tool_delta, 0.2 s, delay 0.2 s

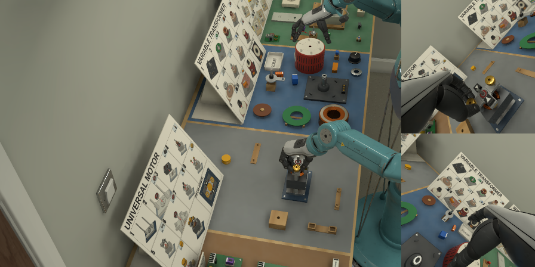R 271 1231 1597, 0 100 0, -97 0 26, 96, tips 15 -12 123, 21 106 124, 4 106 125. L 159 1297 1075, 0 100 0, 91 0 -42, 14, tips 20 -31 124, 22 -60 125, 6 -60 125. Base. Camera 2280, -7 72 69, 100 10 0

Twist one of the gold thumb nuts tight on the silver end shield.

R500500500 L498500500500500520487t494468486i498515494m500515492 B500500500
